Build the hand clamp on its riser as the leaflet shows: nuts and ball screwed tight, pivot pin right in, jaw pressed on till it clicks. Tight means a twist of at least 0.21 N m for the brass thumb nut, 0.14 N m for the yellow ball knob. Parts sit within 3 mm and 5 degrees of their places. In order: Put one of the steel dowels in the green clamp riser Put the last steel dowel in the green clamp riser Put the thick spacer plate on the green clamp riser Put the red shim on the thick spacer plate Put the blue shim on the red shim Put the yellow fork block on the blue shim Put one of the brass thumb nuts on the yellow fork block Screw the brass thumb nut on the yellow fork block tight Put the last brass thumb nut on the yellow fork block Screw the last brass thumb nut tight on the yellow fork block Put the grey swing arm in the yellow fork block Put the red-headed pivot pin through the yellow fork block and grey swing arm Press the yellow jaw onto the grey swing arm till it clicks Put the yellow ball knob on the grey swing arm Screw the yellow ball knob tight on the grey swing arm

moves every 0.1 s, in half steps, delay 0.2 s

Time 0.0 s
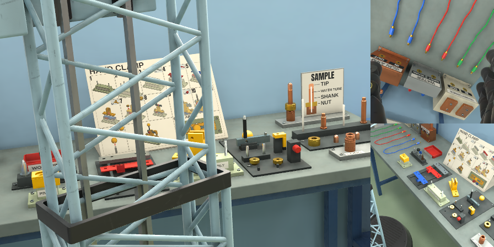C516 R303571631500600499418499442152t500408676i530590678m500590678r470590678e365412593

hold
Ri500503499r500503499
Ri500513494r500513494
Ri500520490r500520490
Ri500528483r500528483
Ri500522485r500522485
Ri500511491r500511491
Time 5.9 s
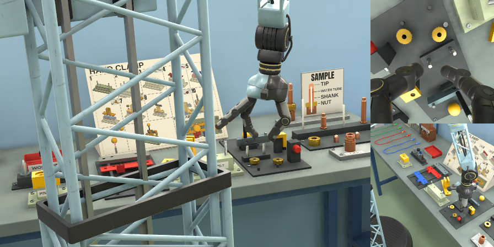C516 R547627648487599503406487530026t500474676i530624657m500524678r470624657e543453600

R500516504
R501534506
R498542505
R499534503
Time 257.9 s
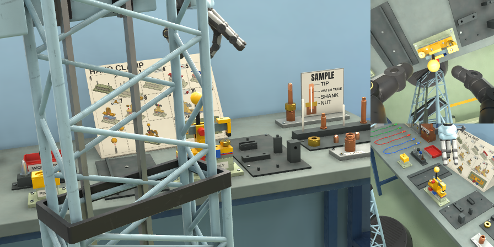C516 R502563638501600501598499478060t500458676i530622659m500541678r470625656e447395618

hold
hold
hold
hold
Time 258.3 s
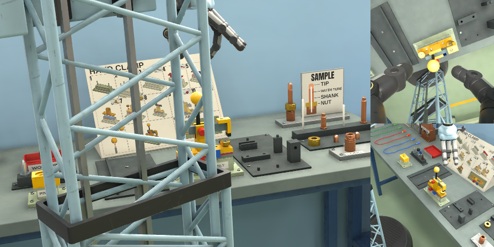C516 R502563638501600501598499478060t500458676i530622659m500541678r470625656e447395618

hold
hold
hold
hold
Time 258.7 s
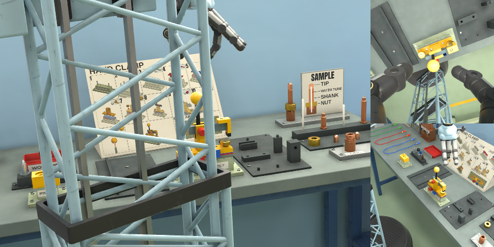C516 R502563638501600501598499478060t500458676i530622659m500541678r470625656e447395618

done
